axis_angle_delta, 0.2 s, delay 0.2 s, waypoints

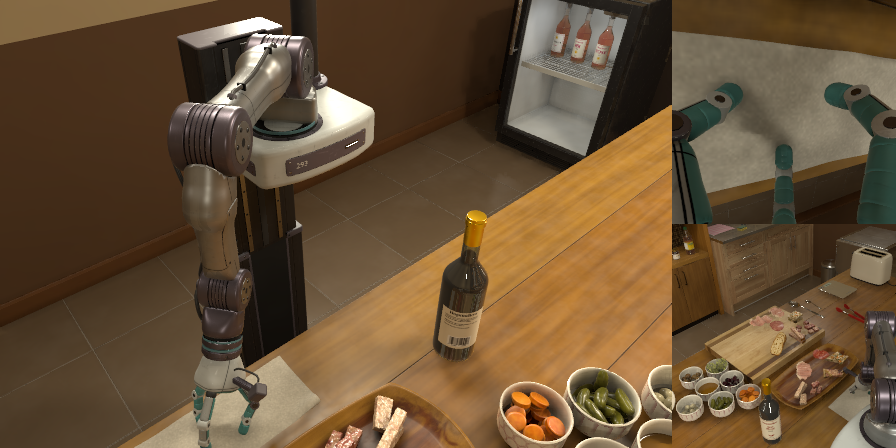R 332 -345 26, 29 -37 -88, -41 -88 23, 64, tips 0 -39 123, 34 19 123, -34 19 123. Camera 816 -501 779, -62 51 -60, 64 77 -1

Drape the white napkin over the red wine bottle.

position: -0.1 0.0 -0.7; rotation: -0.56 0.66 -0.50 0.2; gripper: 6.5; thumb: 0.0 0.0 0.0; index: 0.0 0.0 0.0; middle: 0.0 0.0 0.0
